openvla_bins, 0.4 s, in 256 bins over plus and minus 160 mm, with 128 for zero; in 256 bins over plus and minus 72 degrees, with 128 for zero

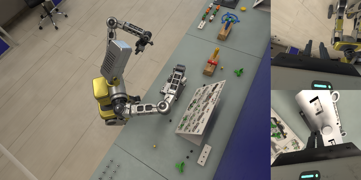R 332 -46 1342, 14 46 88, -68 -60 42, 7. L 9 -338 1515, -41 41 82, -4 88 -46, 26. Base. Camera 1316, -13 -46 -88

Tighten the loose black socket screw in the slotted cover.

128 128 128 139 167 203 0 128 128 128 128 128 128 60 128 128 128
